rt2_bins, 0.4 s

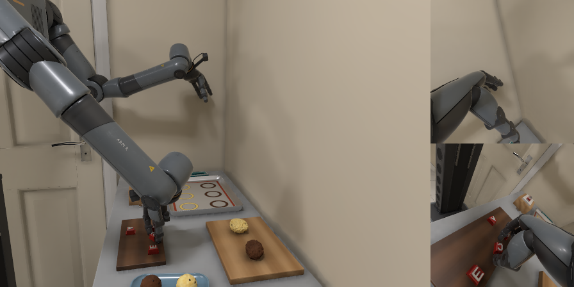R 478 -221 28, 0 0 -100, -36 93 0, 18, tips 17 22 123, 26 70 125, 6 44 75, -13 40 67. L 658 322 353, 41 7 -91, -17 -97 -15, 96, tips 17 13 122, 29 -106 123, 6 -107 125, -18 -107 121. Camera 548 -963 418, 11 97 -20, 99 -11 1

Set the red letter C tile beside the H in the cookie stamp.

0 128 127 131 128 128 128 225 129 132 128 128 123 128 128 128 128 128 128 128 128 128 128 128 128 128 0 128 128 128 128 128 128 128 128 128 128 128 128
